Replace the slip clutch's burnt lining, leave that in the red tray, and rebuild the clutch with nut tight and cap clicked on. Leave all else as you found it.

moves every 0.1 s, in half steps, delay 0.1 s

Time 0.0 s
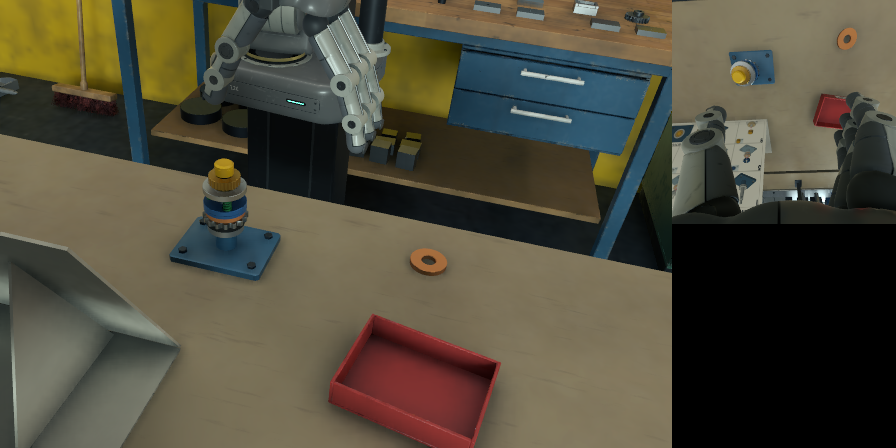C537 R490581409500600500594500466152t500408676i530590678m500590678r470590678e473505506

hold
Ri500503499r500503499
Ri500513494r500513494
Ri500520490r500520490
Ri500528483r500528483
Ri500521485r500521485
Ri500511491r500511491
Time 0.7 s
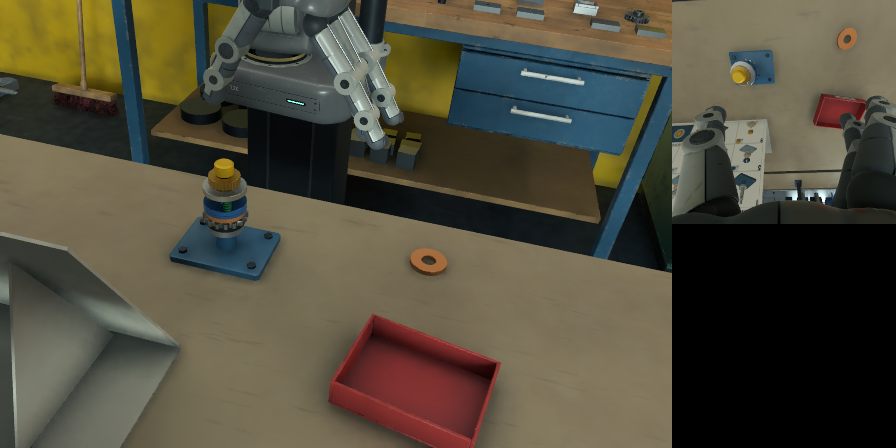C537 R490581409500600500594500466152t500407676i530619662m500590678r470619662e473505506

Ri500505496r500505496
hold
Rt500501500i500507494m500499500r500507494
R493508505500512500500t500509500m500491500
R481518514500528500500t500512500m500488500
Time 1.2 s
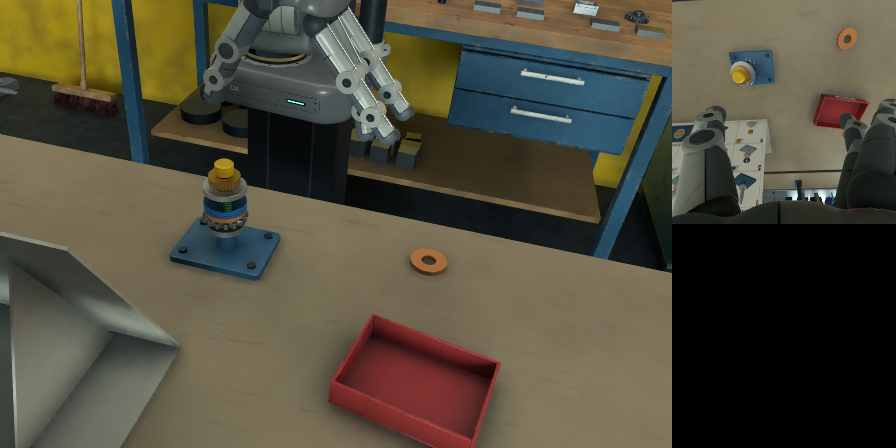C537 R489581410500600500593500463152t500410676i530624658m500587679r470624658e473505507

R472524517500550500500t500511499m500489499
R473522515500572500500t500509499m500490499
R478520515500582500500t500507500m500489500
R481520514500584500500t500507500m500488500
R480520516500586500500t500507500m500488500
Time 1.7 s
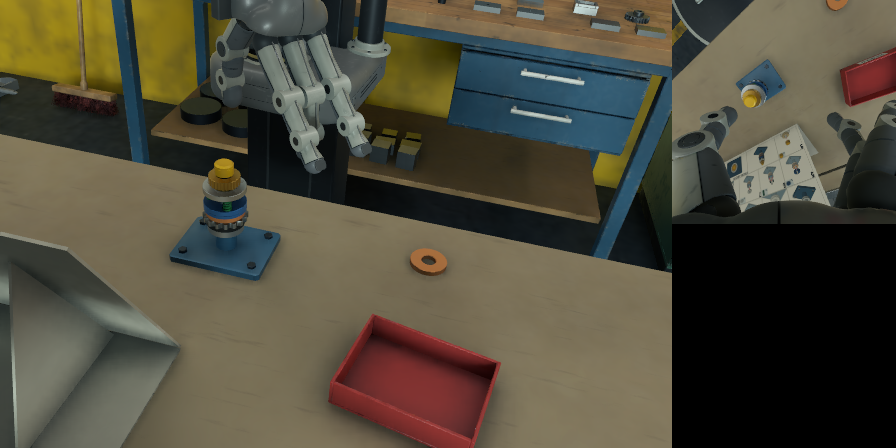C537 R483588414500600500550500413120t500425676i530625657m500568678r470625657e473503511

R479520518500586500500t500507500m500488500
R479520518500584500500t500508500m500488500
R480520516500584500500t500508499m500488500
R479520513500584500500t500509500m500488500
R480522516500584500500t500509500m500488500
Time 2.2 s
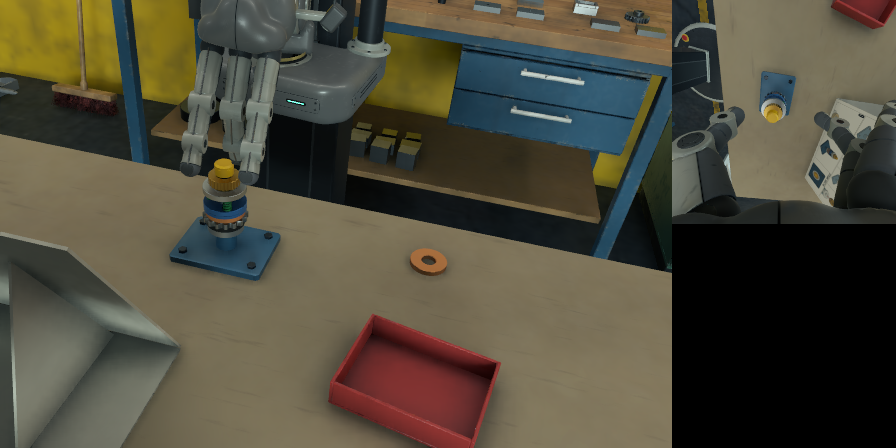C537 R477593418500600501470501405091t500436676i530625657m500550678r470625657e474502514

R480522516500584500500t500510500m500488500
R480520516500584500500t500510500m500489500
R480520516499586502500t500510500m500495500
R479520513499586502500t500510500m500496500
R481528514500576500500t500511500
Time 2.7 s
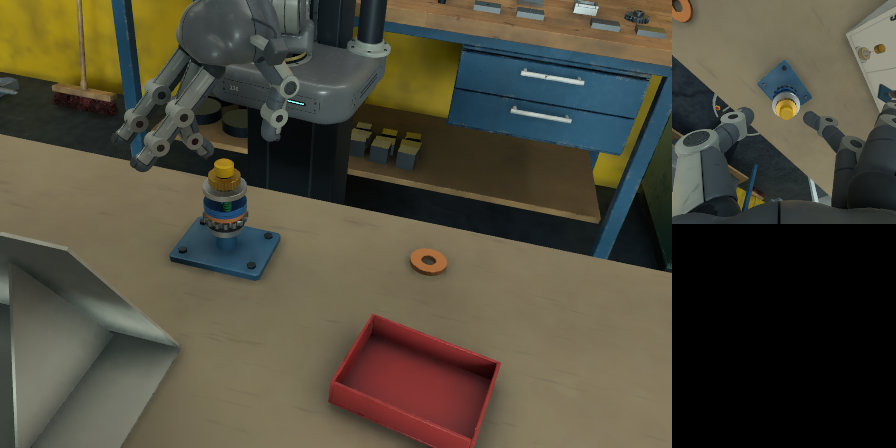C537 R471599422500600500410500457065t500449676i530625657m500537678r470625657e475501517

R483542514500560500500t500512500
R490544510500538500500t500501500m500498500
R497536505t500507499i500498502m500486497r500498502
R500520500t500505500i500500499m500501500r500500499
Rt500508499i500499501m500494499r500499501
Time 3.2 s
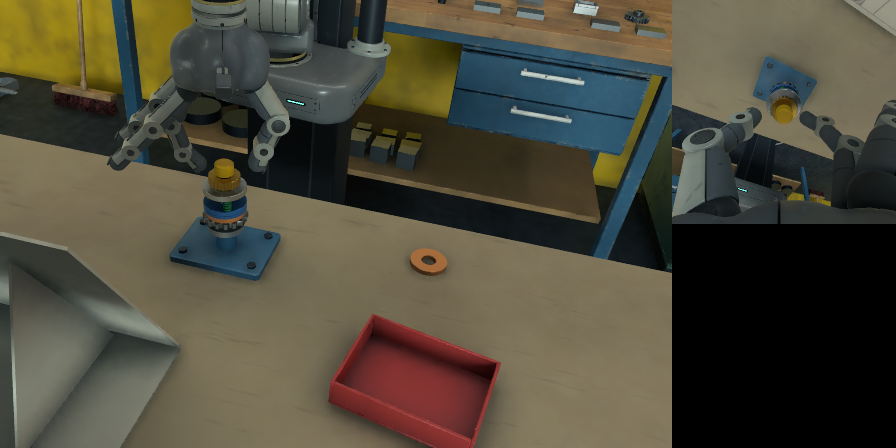C537 R469609424500600501401500487046t500459676i530623658m500528677r470623658e475501515

R500500500t500503500i500502498m500507501r500502498
hold
Ri500502498m500501501r500502498
R500500500t500509500i500502498m500490500r500502498
Rt500512500m500489500
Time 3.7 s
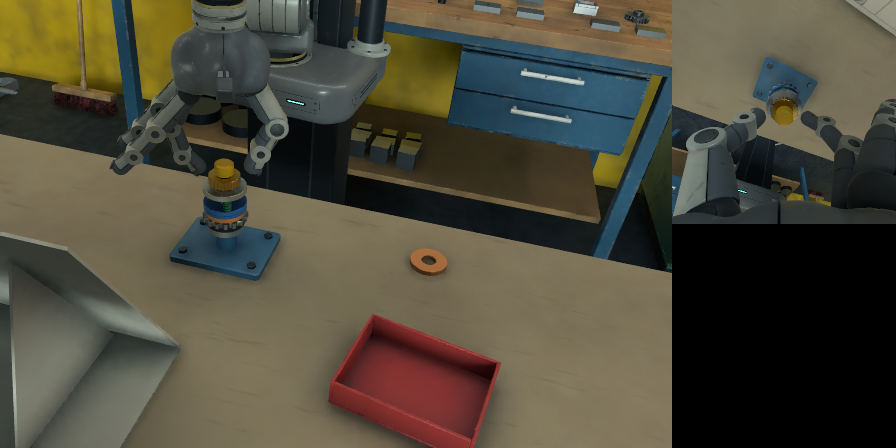C537 R469609424500600501401500486044t500464676i530622659m500531678r470622659e475501515

Rt500512500m500488500
R497500501t500511500m500496500
Rt500505500m500499500
Rt500505500m500501500
R500500500t500506498i500502498m500489497r500502498
Rt500515494i500499501m500474490r500499501
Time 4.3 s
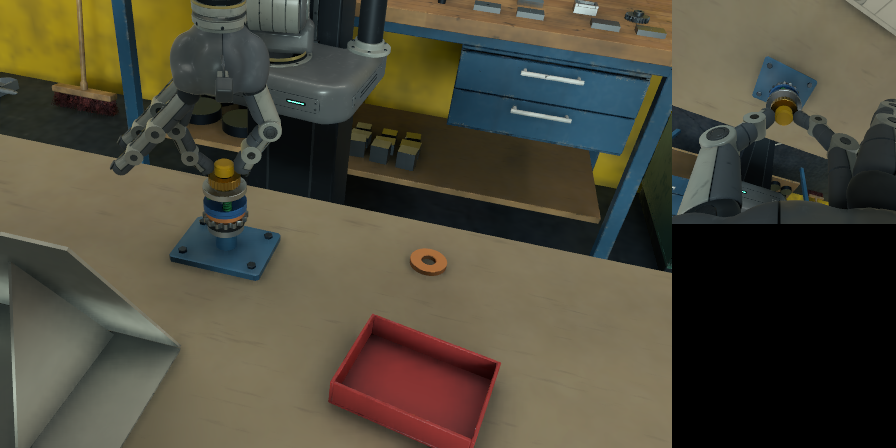C537 R469609424500600501401500486022t500477676i530621660m500522678r470621660e475501515

R500502500t500523489i500495504m500462481r500495504
Ri500492506r500492506
R500498500t500522490i500491507m500464482r500491507
R500494500t500521491i500492506m500464483r500492506
R500488500499502497500i500492505r500492505
R500480500t500520492i500496502m500465483r500496502
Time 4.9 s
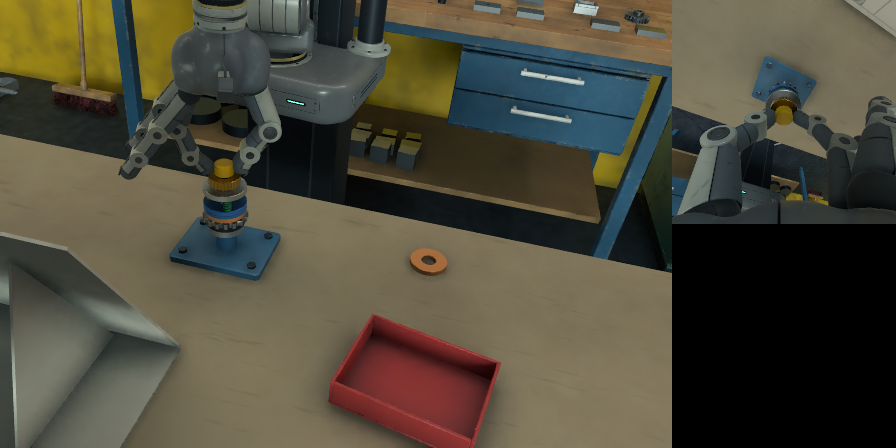C537 R469609424499600501401499486021t500478675i530611668m500522679r470611668e475501516

R502470501t500518492i500497502m500466483r500497502
R501474503t500517493i500494503m500471486r500494503
R501484503t500516494m500472488
Rt500515494i500496502m500473488r500496502
Ri500496502m500474488r500496502
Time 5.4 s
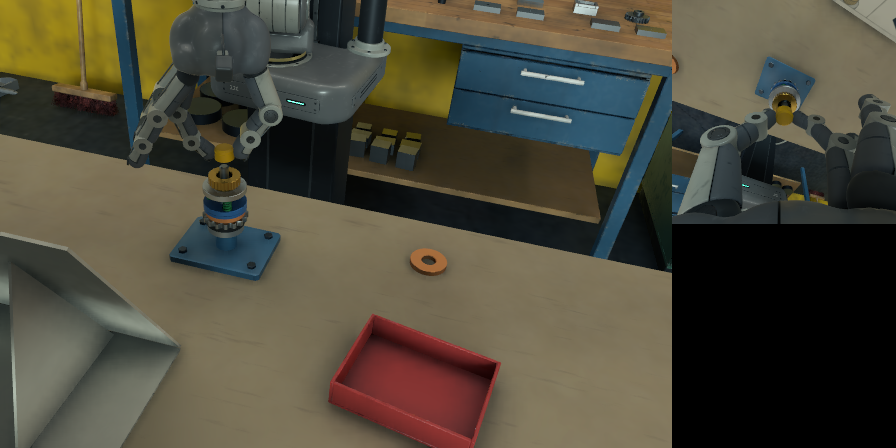C537 R469603425500600500401500487018t500478675i530601673m500520678r470601673e475500518

Ri500495502m500475489r500495502
Rt500514495i500496502r500496502
R497496496i500496501r500497501
R494490490i500497501r500497501
R487500477500508500500
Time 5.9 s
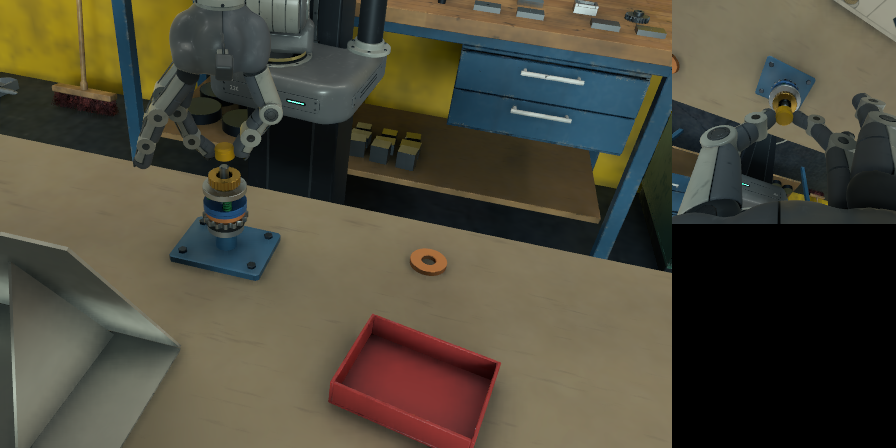C537 R469603424500600500401500487018t500478675i530596676m500520678r470596676e475500517

R479522463500518500500
R469546444500530500500
R459560425500546500500
R459576425500556500500
R467592436499558502500
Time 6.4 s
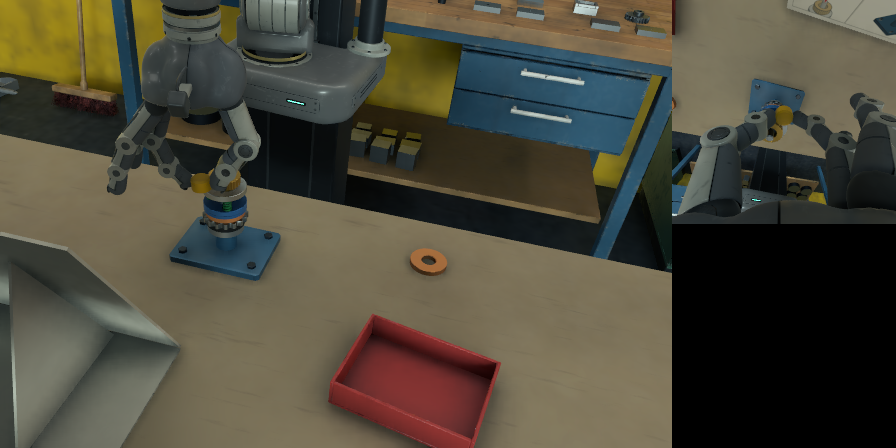C537 R460613410500600501401500516018t500478675i530595676m500520678r470594676e473509498

R477596458497552501500
R487590477497542501500t500514495m500476490
R491574491497526501500
R498554499497512501500
R501536503
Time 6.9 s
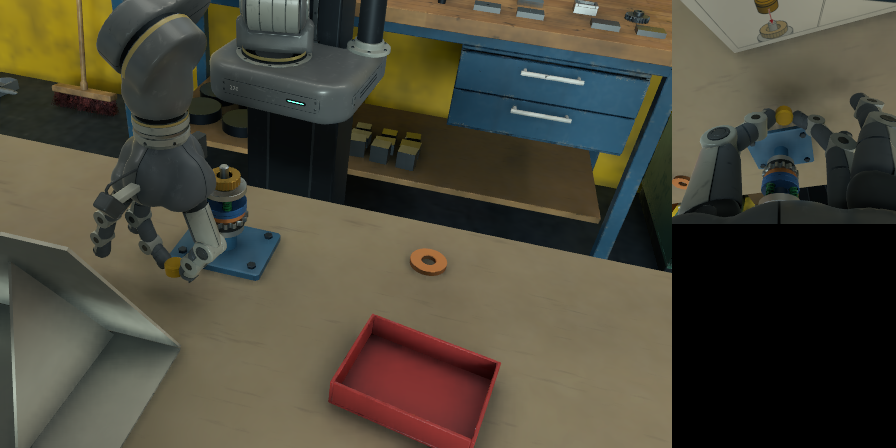C537 R456636402500600501414500551018t500478675i530594676m500520678r470594676e473518485

R500524500
R500512500
R500504500
hold
hold
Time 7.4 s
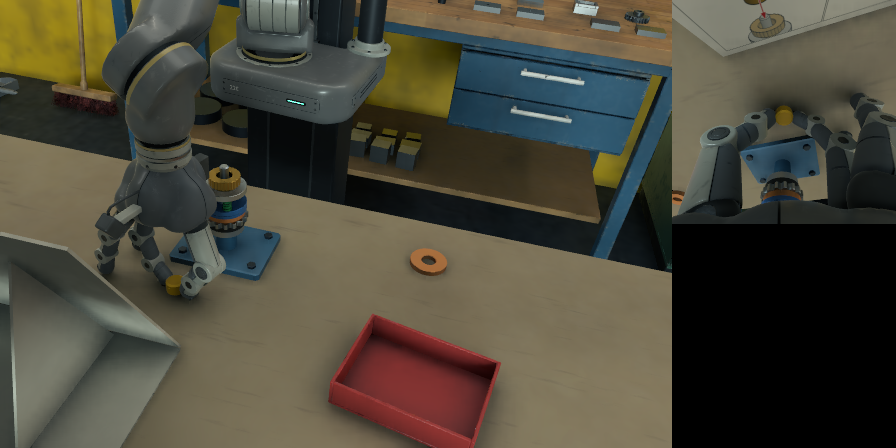C537 R456640402500600500414500552019t500478675i530594676m500520678r470594676e473519484

Rt500509497m500483494
Rt500503499m500495498
R500504500t500499500m500501500
Rt500498500m500502500
R498504499t500496500m500503500
R498500499t500495500i500502499m500505500r500502499
R500480500500500500500t500485500i500515492m500515500r500515492
R504452502500504500500t500480500i500517491m500519500r500517491
R507418508500524500500t500487500i500516490m500512500r500517490
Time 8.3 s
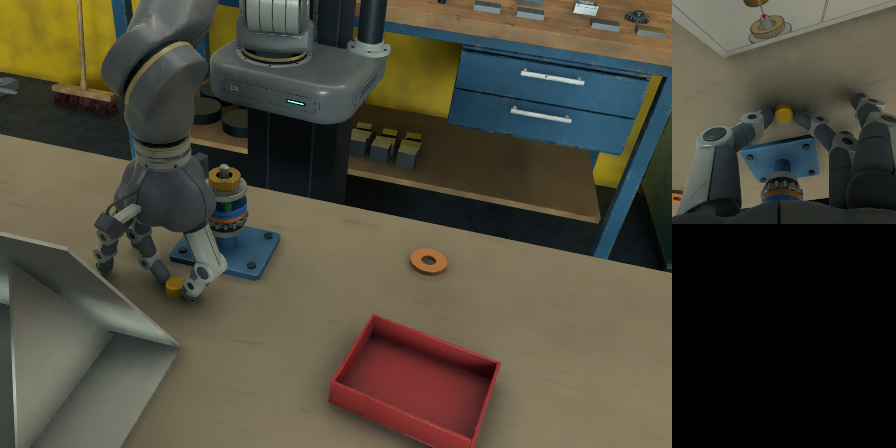C537 R456637401500600500415500552039t500468675i530603672m500531678r470602672e474517486

R513398518500546500500t500495500i500515490m500504500r500515490
R519392536500566500500i500512491r500513490
R524396552500580500500i500509493r500509492
R532412563503582499500i500504496
R539432567503574499500r500503498
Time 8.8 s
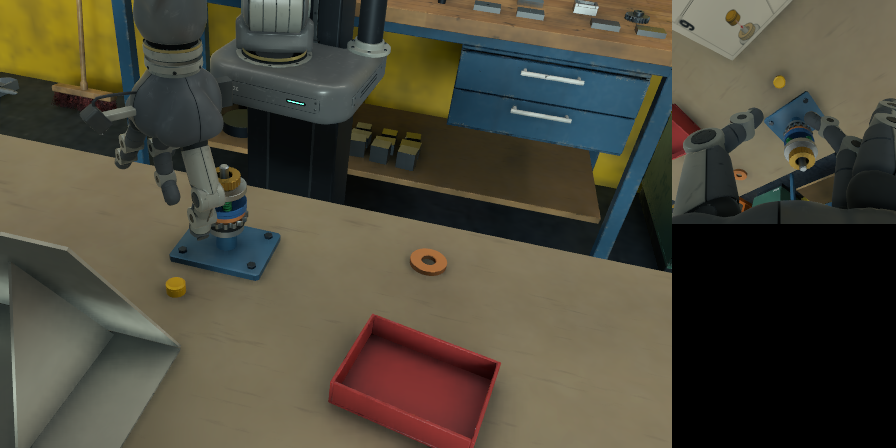C537 R460610411500600499455501590056t500459675i530620661m500538678r470622659e479506505

R535462560502554501500i500505496
R529488550502534501500i500503497
R517522532503520499500i500504496
R507546516503510499500i500502498
R504548505503504499500
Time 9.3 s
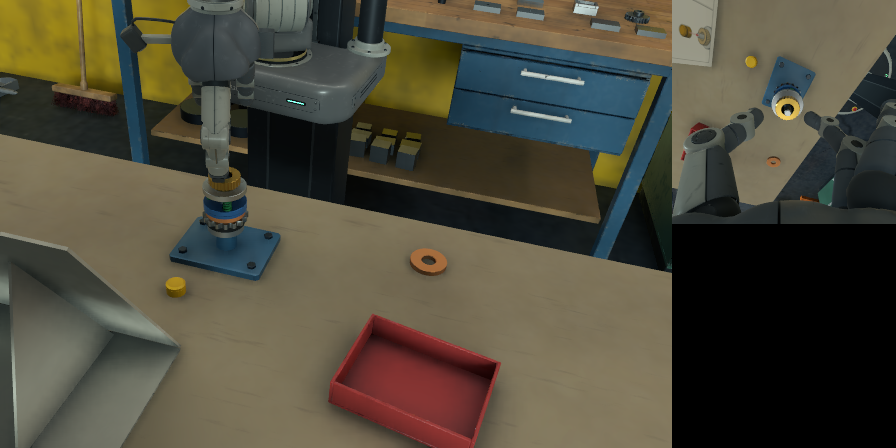C537 R468607424500600499493501600055t500460675i530624657m500538678r470625657e481501515

R505534503
R502516501
hold
hold
hold
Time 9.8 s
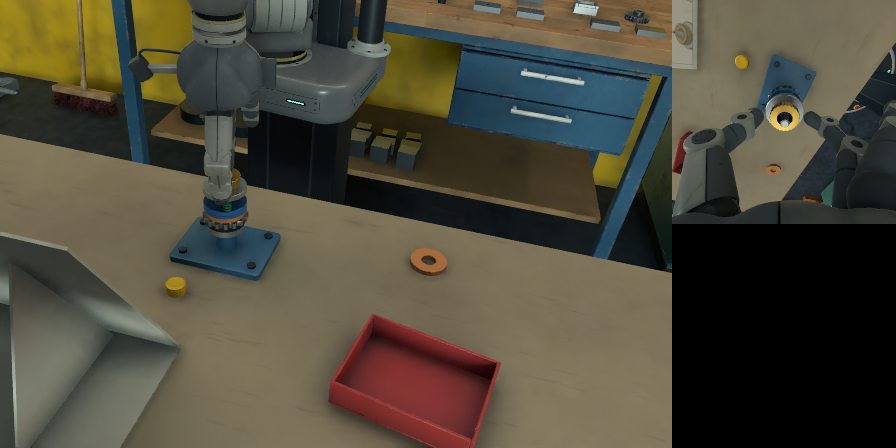C537 R468613424501600500494500600055t500460675i530625656m500538678r470625657e481502513

R501500503t500508500m500492500
Rt500511500m500488500
Rt500503500i500499501m500496499
R500498500t500512497i500495505m500482495r500497502
Rt500503500i500499501m500495499r500499500
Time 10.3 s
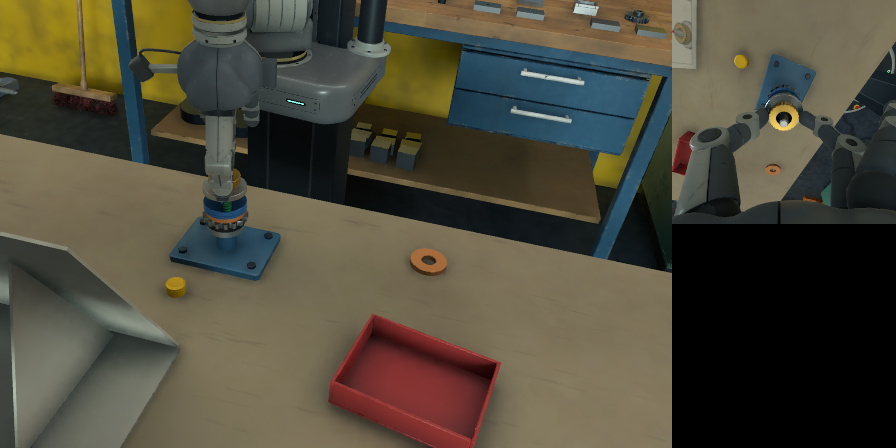C537 R469613424501600500494500600039t500467675i530624658m500529677r470624658e481502513

Rt500514497i500496503m500479494r500497503
Rt500524492i500495504m500464485r500494505
R500500500500496500500t500528489i500492506m500458480r500492506
R498500499500476500500t500525490i500492506m500461482r500490508
R497498501500450500500t500524491i500492506m500463484r500495504
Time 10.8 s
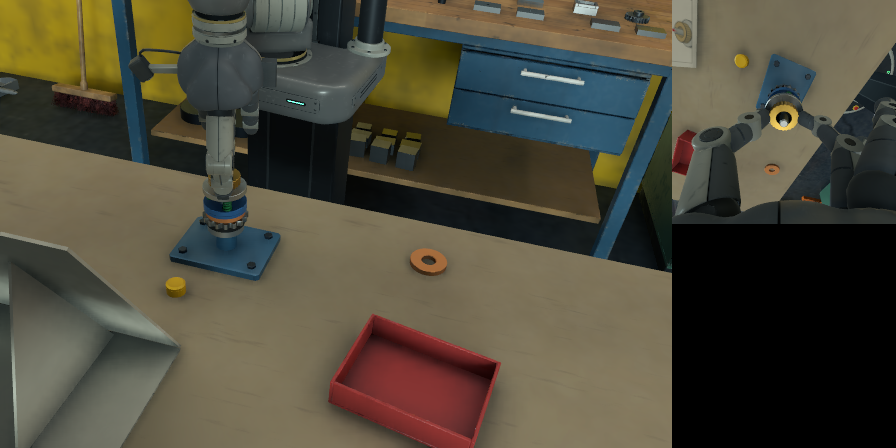C537 R469613424501600500486500599035t500470675i530615665m500528677r470611668e481502513

R497498501500426500500t500522493i500492505m500465486r500498501
R497498501500408500500t500521493i500492505m500467487r500498501
R497500501500402500500t500520493i500492505m500468487
R500500500498402499500i500492505m500469488r500495503
R500500500498400499500t500519494i500492505r500495503
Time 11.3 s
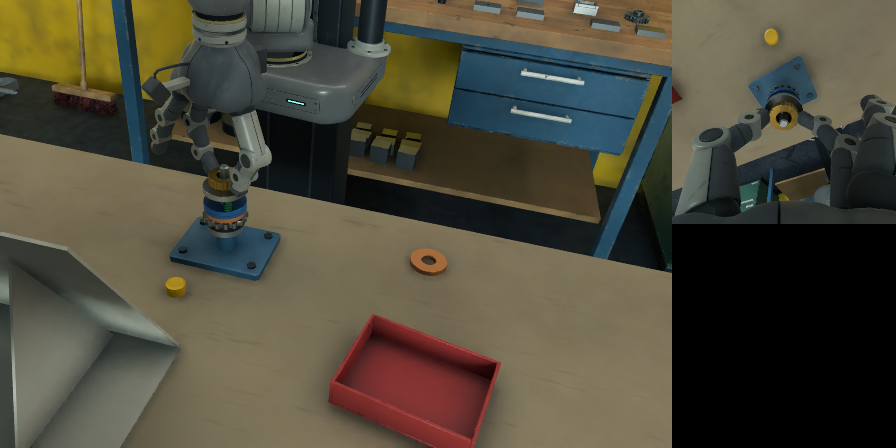C537 R469613424500600500417500556035t500469675i530603672m500528677r470607670e478502513

R500500500500400500500i500494503m500470489r500495503
R501500498500400500500r500496502
R501500498500402500500
R500500500500402500500i500498500r500498501
R501500498500400500500i500498501r500497501
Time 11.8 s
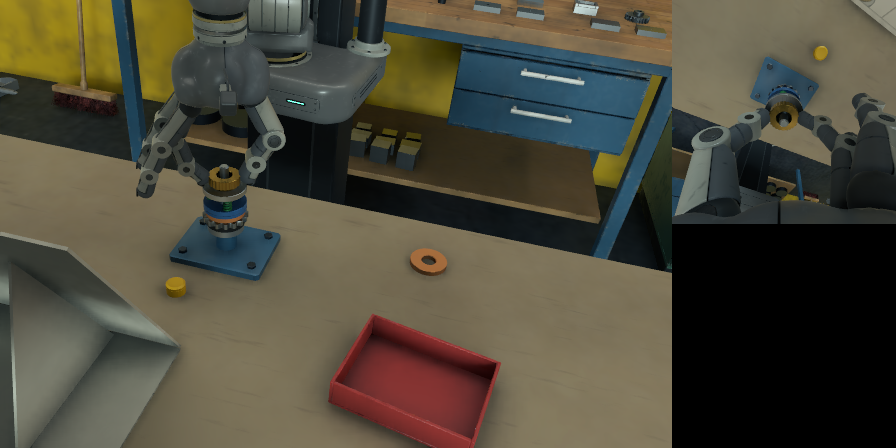C537 R469613424500600500407500464035t500469675i530596676m500528677r470601674e476502514

R501500498500400500500
R501500498501400498500
R500500500501402498500t500518494i500499500m500471489r500496501
R500500500500402500500
R500500500500400500500
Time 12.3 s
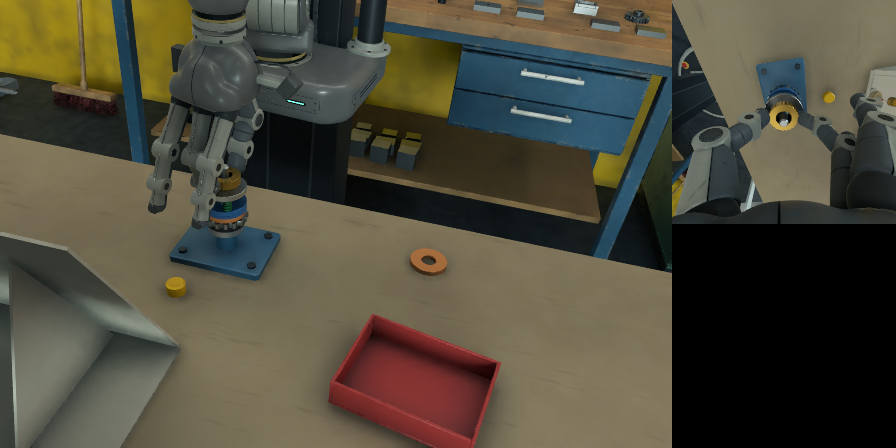C537 R469613424500600500475500403035t500469675i530594676m500528677r470595676e474502514

R500500500500400500500
R498502499500402500500
R500502500500402500500
R500502500500400500500
R499502502502400501500
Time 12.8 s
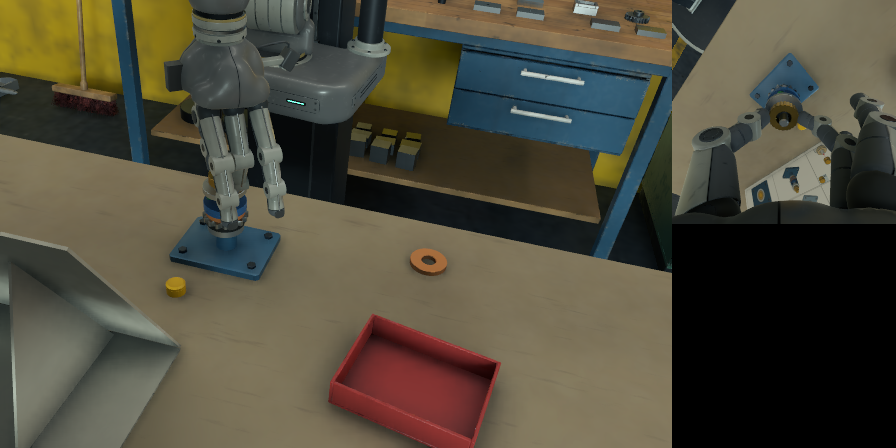C537 R469613424500600499565500424035t500469675i530595676m500528677r470595676e471502514

R499504502502400501500
R499504502500402500500
R499504502500402500500
R499504502502400501500
R499502502502402501500
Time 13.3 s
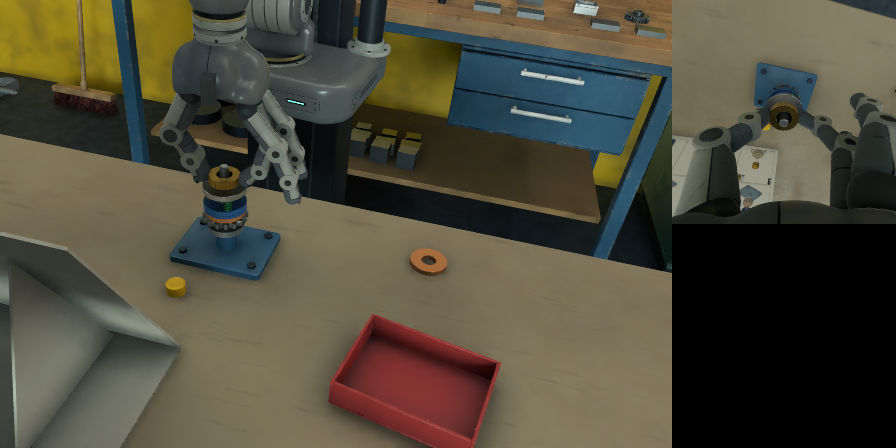C537 R469613425500600499600500510035t500469675i530595676m500528677r470595676e469502514

R497502501500416500500
R497502501500434500500
R497502501500460500500
hold
hold
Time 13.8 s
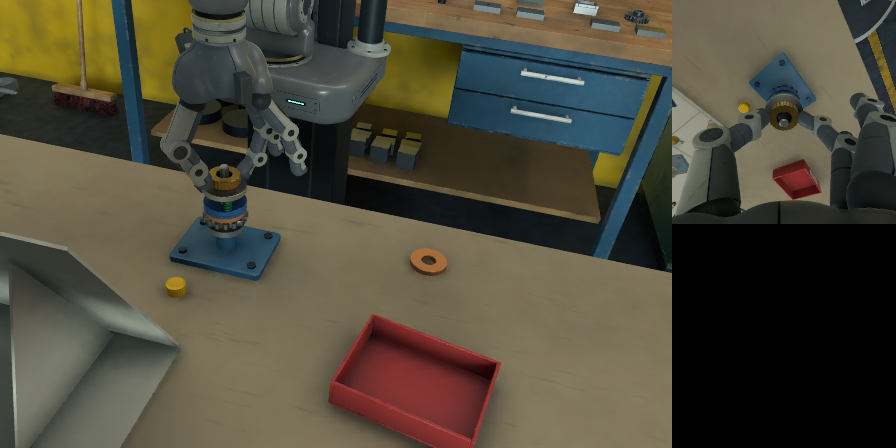C537 R469613425501600499582500558035t500469675i530595676m500528677r470595676e467502514

Rt500516495m500474491
R497502501502504501500t500507498m500489497
R498502499502506501500t500499500m500501500
R498502499500508500500t500498500m500502500
R499502502500514500500t500497500m500502500
R499502502499526502500t500496500m500503500
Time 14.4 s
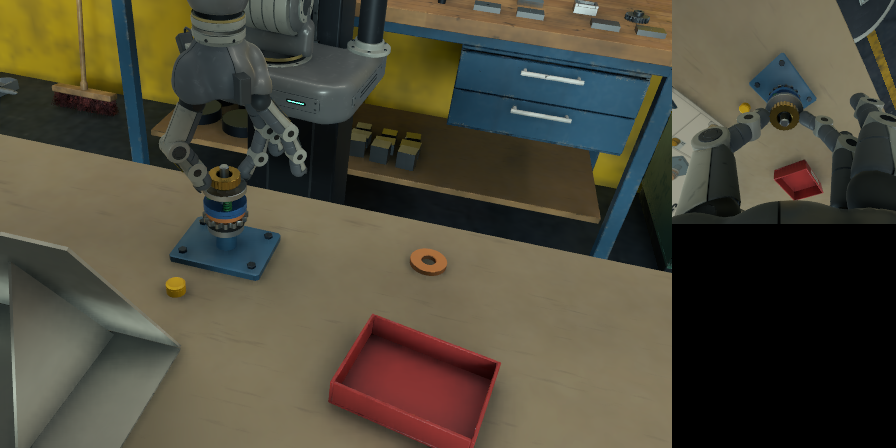C537 R468613424500600500584500554040t500468675i530595676m500531678r470595676e467502514

R500500500499556502500t500492500i500512494m500506500r500512494
R500498500500586500500t500494500i500520489r500520489
R500498500500598500500i500520488
R500500500500600500500i500516489r500514490
R500500500500600500500i500511491r500511491
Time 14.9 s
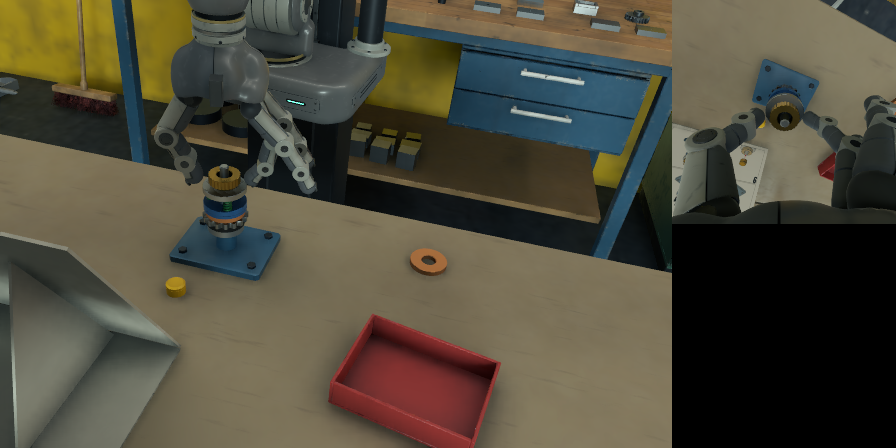C537 R469613425500600500599500488053t500461675i530614665m500537678r470613666e469502514

R500500500500600500500i500508494r500509493
R499500502500600500500i500505496
R499500502500600500500r500503498
R500500500500600500500
R500500500500600500500r500501499
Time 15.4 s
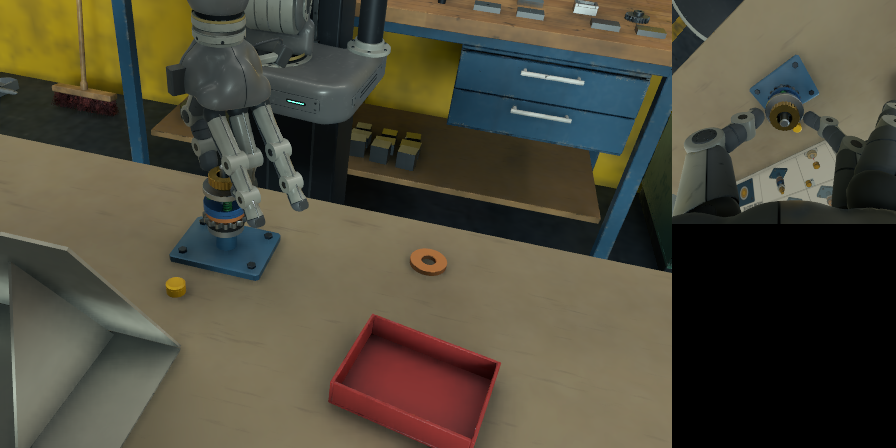C537 R469613425500600500546500411053t500461675i530625657m500537678r470624657e472502514

R502500501500598500500
R501500503500598500500
R499500502500600500500
R500500500500600500500
R501498498499598502500
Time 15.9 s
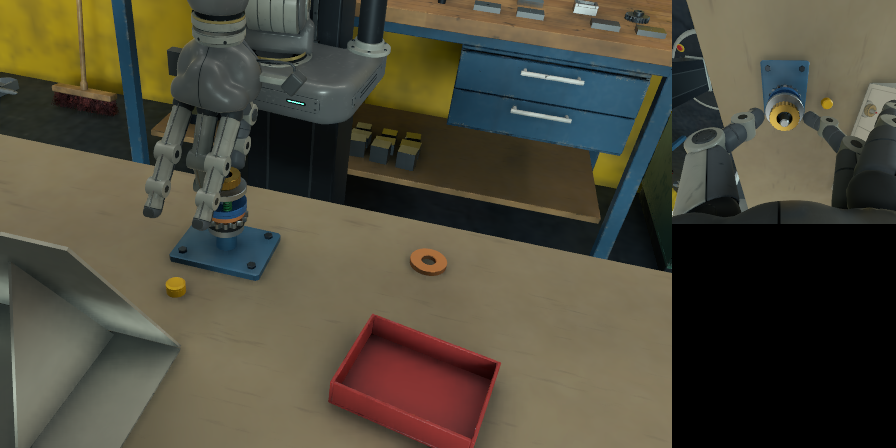C537 R469613424500600501453501412053t500461675i530625657m500537678r470625657e474502514

R500498500499600502500
R500500500500600500500
R500500500500600500500
R500500500500600500500
R502500501498598499500
